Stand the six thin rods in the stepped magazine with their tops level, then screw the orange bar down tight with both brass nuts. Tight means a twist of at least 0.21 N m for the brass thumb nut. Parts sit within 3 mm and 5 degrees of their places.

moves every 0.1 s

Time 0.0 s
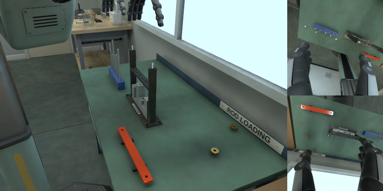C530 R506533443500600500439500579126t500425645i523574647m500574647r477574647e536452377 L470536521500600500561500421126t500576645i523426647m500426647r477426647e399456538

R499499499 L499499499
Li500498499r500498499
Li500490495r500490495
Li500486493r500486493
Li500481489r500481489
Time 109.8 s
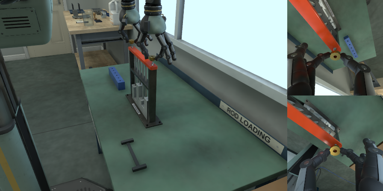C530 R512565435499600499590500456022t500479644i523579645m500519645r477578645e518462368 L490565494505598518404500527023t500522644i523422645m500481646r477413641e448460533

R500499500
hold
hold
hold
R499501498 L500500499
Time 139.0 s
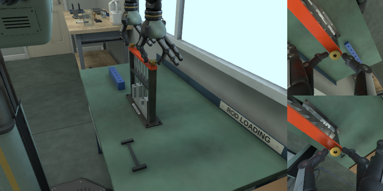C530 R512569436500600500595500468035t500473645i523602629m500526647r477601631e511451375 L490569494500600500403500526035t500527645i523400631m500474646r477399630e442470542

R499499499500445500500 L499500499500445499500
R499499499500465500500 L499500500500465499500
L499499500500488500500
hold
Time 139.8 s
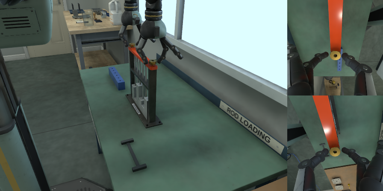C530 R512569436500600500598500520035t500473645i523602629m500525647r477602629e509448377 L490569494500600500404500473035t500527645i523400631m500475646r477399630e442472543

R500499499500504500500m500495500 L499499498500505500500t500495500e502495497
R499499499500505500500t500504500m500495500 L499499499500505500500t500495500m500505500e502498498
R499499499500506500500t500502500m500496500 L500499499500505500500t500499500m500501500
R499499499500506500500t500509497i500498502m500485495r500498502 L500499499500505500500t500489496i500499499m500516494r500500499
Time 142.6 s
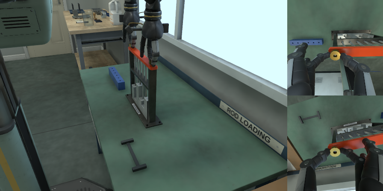C530 R511570436500600500490500599023t500478644i523577645m500519646r477578645e521469368 L490570494500600500515500401023t500522644i523422645m500481646r477422645e442463539

R501499500500559500500e499498502 L500499500500559500500
R502499499500557500500t500519492m500471486 L500499500500557500500
R501499498500554500500e501504499 L500499500500554500500t500479491m500529486
R501499498500534500500 L500499499500534500500
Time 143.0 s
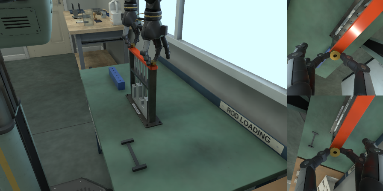C530 R512570436500600500569500573023t500478644i523577645m500519646r477578645e521470368 L490570494500600500434500425023t500522644i523422645m500481646r477422645e442461538

Lt500479492m500528487
hold
R500499498500500499500
hold
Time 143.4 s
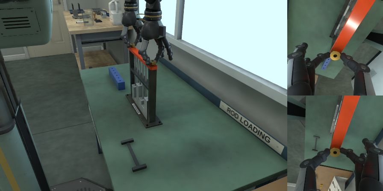C530 R512570436500600500576500565023t500478644i523577645m500519646r477578645e521471368 L490570494500600500427500432023t500522645i523422645m500481646r477422645e442461538

hold
R501499498500497500500t500514495m500477490 L500499499500498500500t500484494m500522491
R501499498500495500500t500505499m500492498 L500499499500496500500t500495499m500508498
R501499498500494500500t500499500m500500501 L500499499500495500500t500501500m500500501
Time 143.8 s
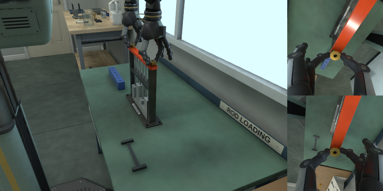C530 R512570436500600500574500568024t500478644i523577645m500519646r477578645e521470368 L490570494500600500429500429024t500522645i523422645m500481646r477422645e442461538

R501500498500490500500m500501500 L500499499501491500500m500499500
R500500498500472500500 L499499499501473500500t500500499
R500500498500453500500t500500499m500501499e497491503 L499499499500454499500t500500499m500499499
R499499499500443500500t500498500i500503499m500503500r500503499 L499500499500445499500t500502500m500497500
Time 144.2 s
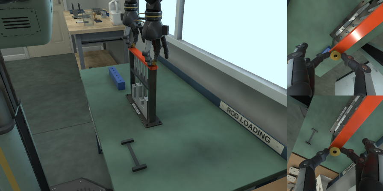C530 R512570436500600500541500591028t500476644i523577645m500521647r477578645e521468368 L490569494500600500462500408028t500525645i523422645m500479646r477422645e442463539

R498498500500442500500t500496500m500504500 L498500499500443500500t500503500m500496500e502506502
R498498500500442500500r500502499 L499499499500443500500m500497500
R499499499500441500500t500498500i500507496r500507496e494486505 L499499499500443500500i500491495m500498500r500491495
R499499498500441500500i500513492m500501500r500512493 L498499498500443500500i500486492m500499500r500486492
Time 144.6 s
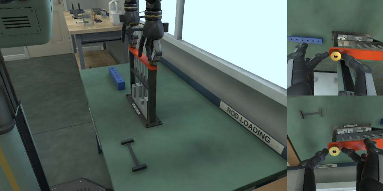C530 R512570436500600500456500590035t500473644i523581643m500525647r477582643e519463370 L490570494500600500544500410034t500527645i523420644m500476646r477420644e442466540

R499498498500441500500i500514492m500501500r500513492 L498498498500443500500i500486492m500499500r500484490e500506503
R499499498500442500500i500511493r500512492 L499498498500443500500i500487491r500487491
R499499499501442500500i500509494r500509493e494489505 L499499498500443500500i500489491r500490493
R499500499501442500500i500508494r500508494 L499500499500443500500i500491493m500499500r500493495
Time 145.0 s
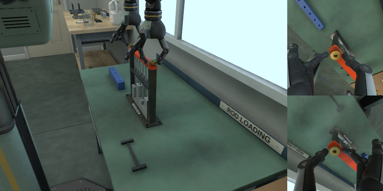C530 R512569436500600500403500524035t500473644i523597634m500526647r477597634e516458371 L490569494500600500597500475035t500527645i523403634m500475646r477403633e442469542

R500499498500441499500 L499500499500443500500r500495496e501505501
R500499498500442499500 L500499499500443500500
R499499499500443500500i500501499r500502498e492488507 L500498499500443500500
R499500499500443500500 L499499499500444500500r500499499e502504500
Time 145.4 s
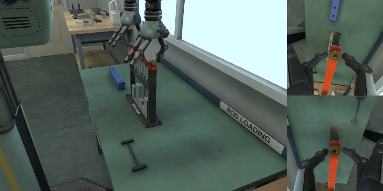C530 R512569435500600500419500441035t500473644i523602630m500526647r477601631e513453374 L490569494500600499582500557036t500527645i523397629m500474646r477398630e442471543

R499500499500441500500e496495505 L499500498500443500500e503494497
R499499499500441500500e500500501 L499499498500443500500
R500499499500443500500i500502498 L499499499500444500500
R501499499500442500500e500501501 L500499499500443500500e502505501
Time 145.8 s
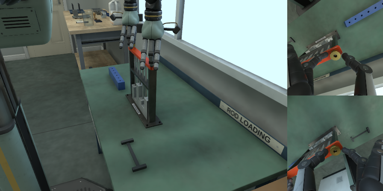C530 R512569435500600500495500400036t500473644i523601631m500526647r477601631e511450375 L490569494501600500510500599036t500527645i523398629m500474646r477398629e442471543

R500499499500442500500e502503499 L499500499500444500500e503501499
R499499499500442500500e503504498 L500499499500443500500e502494497
R499499499500442500500 L500499499500443500500
R499499499500441500500e501502500 L499498499500443500500e502503500
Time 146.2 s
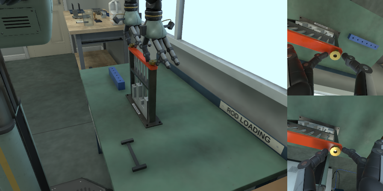C530 R513569435500600500573500432036t500473644i523601631m500526647r477601631e511451375 L490569494500600500432500573036t500527645i523398629m500474646r477398629e442470542

R499499499500442500500 L499499500500443500500
R499500499500443500500 L499499499500444500500e501507502
R500500499500446500500 L499499499500447500500
R499499499500465500500 L499499499500466500500
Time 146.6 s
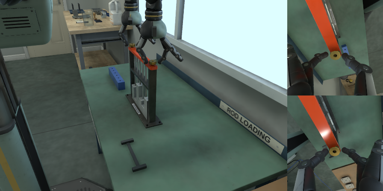C530 R513569436500600500599500511036t500473644i523601631m500526647r477601631e510448377 L490569494500600500400500498036t500527645i523398629m500474646r477398629e442473543

hold
hold
hold
R500499499501502500500t500502501i500502498m500496500r500502498 L499499499500502500500t500497500m500503500e501497498
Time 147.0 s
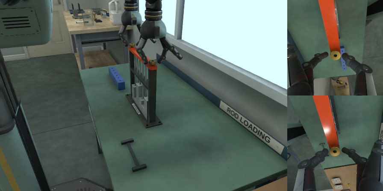C530 R513569436500600500598500521036t500473644i523601631m500526647r477601631e509448377 L490569494500600500401500488036t500527645i523398629m500474646r477398629e442474543

R500499499500504500500t500504501m500495500 L499499499500504500500t500495500m500504500
R499499498500505500500t500504500m500495500 L499499499500506500500m500504500
R499500499500506500500t500505500m500495500 L499499499500506500500t500495500m500504500
R499500499500506500500t500501500m500495500 L499499499500505500500t500498500m500504500
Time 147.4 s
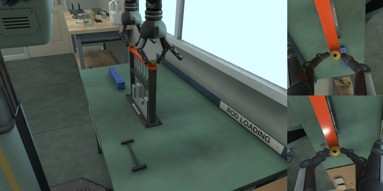C530 R513569436500600500599500514027t500476645i523600631m500521647r477600631e510449376 L490569494500600500400500496028t500523645i523398629m500478646r477398629e442473543

R499499499500509500500t500501500m500499500 L500499499500508499500m500501500
R499499499500526500500t500512496i500501499m500484494r500501499 L500499499500525499500t500489496i500501501m500516494r500503502
R499500499500544500500t500523491i500498502m500469484r500498502 L499499498500543500500t500478491i500504504m500531485r500506505e503494496
R499500498500552500500t500529486i500495504m500459475r500495504 L499499498501551500500t500471486i500507506m500539477r500506505
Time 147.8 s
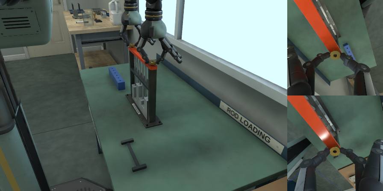C530 R513569436500600499597500475023t500478645i523599632m500519646r477599632e511451375 L490569494500600500405500532023t500521644i523399631m500480646r477400631e442472543

R499499498501554499500i500493505m500460476r500493505 L499499498501552500500t500473487i500507506r500506505
R499499499500555499500t500528487i500493505m500459476r500493505 L499498498500553500500t500472487i500507505m500539478r500506505
R499499499500555500500i500493505r500493505e506510497 L499498499500553500500i500507505r500507505e501493497
R499498499501555500500i500493504r500493504 L498499499500553500500r500507504
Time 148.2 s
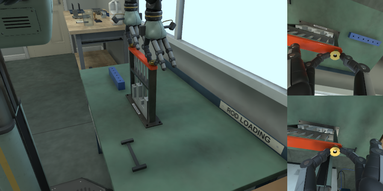C530 R513570435500600500548500412022t500479644i523591638m500518646r477591638e515456372 L490569494501600500457500590022t500520644i523408638m500481645r477408637e442469542

R498499499501555500500i500494504r500493504 L498498499501553500500t500473487i500506504r500507504
R499499499500554500500 L498499499501552500500i500505503r500507504e502493496
R499499499500555500500i500496502r500494503 L498499499500552500500r500507504
R498499499500556500500i500498501e505510497 L498498499500553500500i500503502r500507504
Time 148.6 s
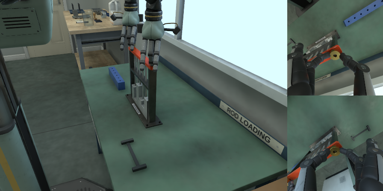C530 R512570435500600500468500405022t500479644i523585642m500518646r477584642e518461370 L490569494501600500534500594022t500520644i523414642m500481645r477416642e442467541

R498499500500555500500 L498499499501553500500i500503502
R499499500500554500500i500498501r500496502 L498499500501553500500e503493495
R499499500501554500500 L498499500500553500500i500500499
R499499500500555500500 L498499500500552500500
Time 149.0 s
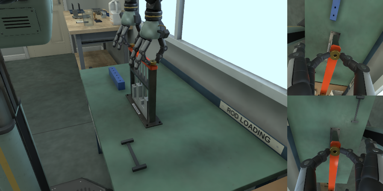C530 R512570435500600500409500459022t500479644i523582643m500519646r477579645e520466368 L491569494500600499591500541022t500520644i523417643m500481645r477421645e442464540

R499499500500555500500e503510500 L498499501501553500500i500501500r500501500
R499499501500555500500 L498499501501553500500i500505502e502503500
R499499500500555500500 L498499501500553500500
R499499500500555500500e500500501 L499499501500552500500
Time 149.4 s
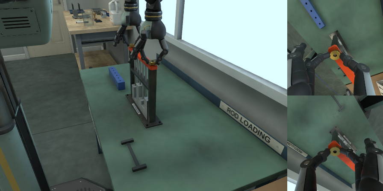C530 R512570435500600500408500540022t500479644i523582644m500519646r477578645e521470367 L490570494500600500593500464022t500520644i523420644m500481645r477422645e442464540

R499499500500555499500e499496501 L499499501500552500500
R499499500500555499500 L499499501500553499500e500503501
R499499500500554500500e500502502 L499499501500552499500
R500499500500549500500e498495503 L500499501501547500500
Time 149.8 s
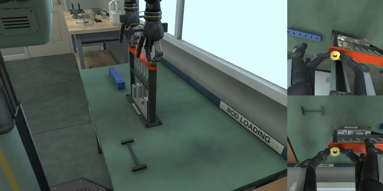C530 R512570436500600500467500594022t500479644i523582644m500519646r477578645e521470368 L490570494500600500540500409022t500520644i523421644m500481645r477422645e442464539

R500499500500545500500 L500499501501543500500
R500499500500537500500 L500499501500535499500
R500499500500530500500 L500499501500529499500
R500499500500517500500 L500499501500517500500
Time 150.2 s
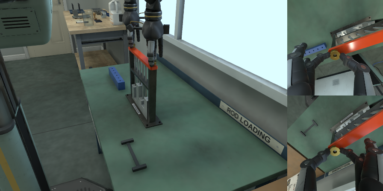C530 R512570436500600500524500597022t500479644i523582644m500519646r477578645e522471368 L490570494500600500486500401022t500520644i523421644m500481645r477422645e442462538

R500499500500506500500
hold
hold
R499499500500507500500e499497502 L501499501500511499500
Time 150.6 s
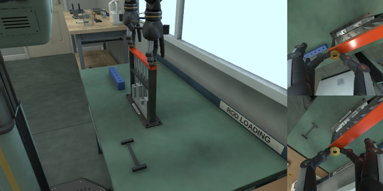C530 R512570436500600500529500596022t500479644i523582644m500519646r477578645e522472367 L490570494500600500481500402022t500520644i523421644m500481645r477422645e442462538

R500499500500513500500e498494502 L501499501500520500500
R500499500500509500500 L500499501500515500500
hold
hold
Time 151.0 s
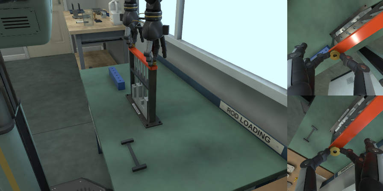C530 R512570436500600500540500592022t500479644i523582644m500519646r477578645e521470368 L490570494500600500462500407022t500520644i523421644m500481645r477422645e442461538

R500499500500508500500 L500499501500508499500
R500499500500514500500 L500499501500514499500
R500499500500510499500 L500499501500510500500
hold
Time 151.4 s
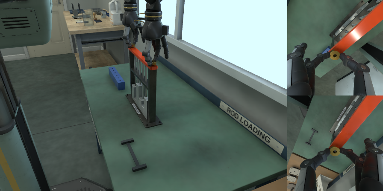C530 R512570436500600500552500586022t500479644i523582644m500519646r477578645e521471368 L490570494500600500451500413022t500520644i523421644m500481645r477422645e442461538

hold
R500499500500507500500 L500499501501507500500
R500499500500513500500 L500499501501513500500
R500499499500510500500 L500499501500510500500
